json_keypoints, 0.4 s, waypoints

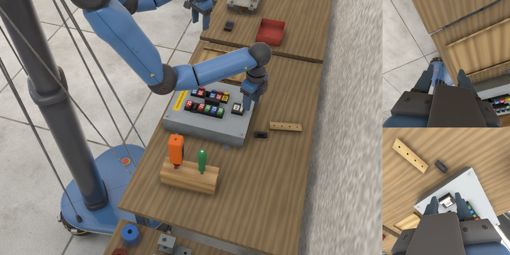R 544 -277 147, 0 0 -100, -90 -44 0, 44. L 553 217 167, 0 0 -100, 29 -96 0, 60. Base. Camera 8 -1027 1102, 24 59 -78, 93 -37 0
{"right": {"points": [543.7, -277.0, 267.4, 572.8, -263.1, 147.5, 515.5, -290.9, 147.3]}, "left": {"points": [552.7, 217.4, 286.8, 564.5, 178.9, 166.8, 541.3, 255.6, 166.7]}, "base": [0.0, 0.0, 0.000]}

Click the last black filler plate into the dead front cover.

{"right": {"points": [571.7, -331.7, 235.7, 604.3, -334.5, 116.0, 540.8, -329.3, 115.5]}, "left": {"points": [553.5, 216.8, 286.4, 565.2, 178.4, 166.4, 542.0, 255.1, 166.3]}}
